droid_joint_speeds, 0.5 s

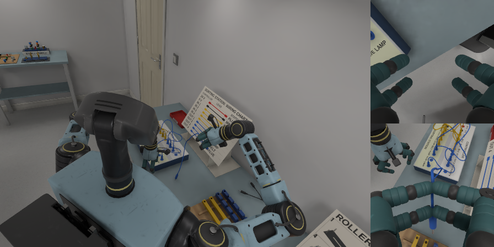R joints 73 40 -54 103 102 -72 66, 488 -17 311, 9 74 -67, 99 -13 0, 0, tips 19 -5 109, 19 6 109, -19 7 109, -19 -6 108. L joints 74 55 -81 127 81 -92 96, 372 168 120, 0 0 -100, -90 -43 0, 56, tips 19 36 119, 19 -36 119, -19 -36 119, -19 37 119. Torso joints 690. Base. Camera -139 -256 862, 73 37 -58, 51 -86 9

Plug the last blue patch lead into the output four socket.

[-0.41, 0.11, -0.05, -0.29, -0.02, 0.17, -0.63, 1.00, 0.000, 0.006, -0.008, 0.000, -0.011, -0.011, 0.000, -0.010, -0.010, 0.000, 0.008, -0.010, 0.00, -0.18, 0.01, -0.16, -0.04, 0.05, 0.02, 0.49, 0.000, 0.000, 0.000, 0.000, 0.000, 0.000, 0.000, 0.000, 0.000, 0.000, 0.000, 0.000, -0.001, 0.000, 0.000, 0.000]
